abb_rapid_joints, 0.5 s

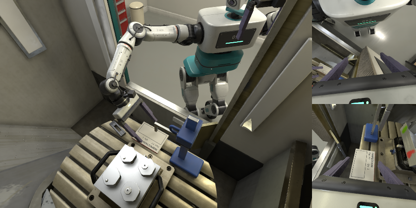R joints -34 111 9 61 -20 69 -85, 502 -543 62, 43 48 -76, 74 -67 0, 112. L joints 139 0 -79 66 -45 115 -99, 303 -37 354, 0 0 -100, 0 100 0, 128. Torso joints 270. Camera 865 -552 732, -60 9 -80, 18 98 -2
T_ROB_R: MoveAbsJ [-33.7,111.3,8.8,60.9,-19.6,68.8,-85.5], vmax, fine, tool0;
T_ROB_R: g_MoveTo 112.3;
T_ROB_L: MoveAbsJ [139.3,0.3,-78.9,66.1,-45.0,115.2,-98.5], vmax, fine, tool0;
T_ROB_L: g_MoveTo 128.0;
Set_torso [269.9];

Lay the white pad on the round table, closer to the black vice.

T_ROB_R: MoveAbsJ [-38.8,110.6,10.4,61.9,-18.5,64.6,-87.2], vmax, fine, tool0;
T_ROB_L: MoveAbsJ [139.3,0.3,-78.9,66.0,-45.0,115.2,-98.5], vmax, fine, tool0;
